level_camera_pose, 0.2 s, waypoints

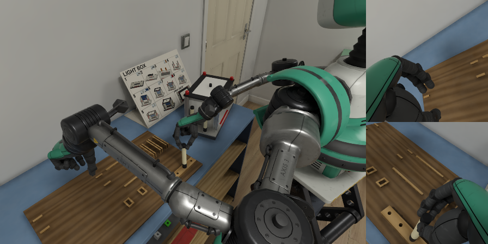R 2 536 562, -11 94 -33, -95 0 31, 7, tips 15 37 123, 24 58 124, 5 61 125, -10 40 59, -21 40 53. L -256 422 363, 0 100 1, 87 1 -50, 32, tips 15 -23 125, 24 -70 125, 7 -71 125, -10 -40 66, -21 -39 59. Base. Camera 1554, 0 60 80, 100 1 0
R501634391489594467405500531007t500500500i500500500m500500500r500500500l500500500 L436606341500600501587501450032t500500500i500500500m500500500r500500500l500500500 B500500500

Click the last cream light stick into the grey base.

R500634391489594467405500531000t503525489i496488495m500485493r500501498l500501499 L436605341500600501587501450033
